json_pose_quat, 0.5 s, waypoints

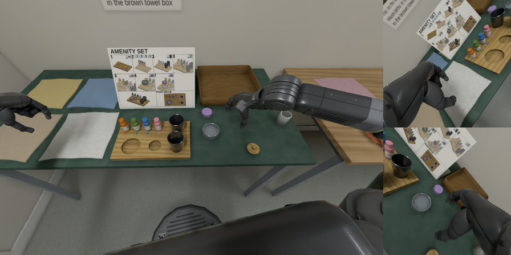R 409 -266 158, 0 0 -100, 99 17 1, 81, tips 15 -1 124, 24 95 125, 6 95 126, -10 40 66, -21 39 59. L 467 409 223, 0 0 -100, -82 57 0, 27, tips 15 -18 124, 16 -76 125, 6 -43 74, -10 -40 66, -21 -39 60. Base. Head -12 52. Camera 72 -15 593, 59 -13 -80, -21 -98 0
{"right": {"position": [0.409, -0.266, 0.158], "rotation": [0.001, 0.646, 0.764, 0.003], "gripper": 0.081, "thumb": [0.015, -0.001, 0.124], "index": [0.024, 0.095, 0.125], "middle": [0.006, 0.095, 0.126], "ring": [-0.010, 0.040, 0.066], "little": [-0.021, 0.039, 0.059]}, "left": {"position": [0.467, 0.409, 0.223], "rotation": [0.001, -0.466, 0.885, -0.001], "gripper": 0.027, "thumb": [0.015, -0.018, 0.124], "index": [0.016, -0.076, 0.125], "middle": [0.006, -0.043, 0.074], "ring": [-0.010, -0.040, 0.066], "little": [-0.021, -0.039, 0.060]}, "base": [0.000, 0.000, 0.000], "head": [-0.209, 0.909]}

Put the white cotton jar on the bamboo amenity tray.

{"right": {"position": [0.435, -0.468, 0.147], "rotation": [0.001, 0.790, 0.613, 0.003], "little": [-0.021, 0.039, 0.060]}, "left": {"position": [0.466, 0.408, 0.224]}}
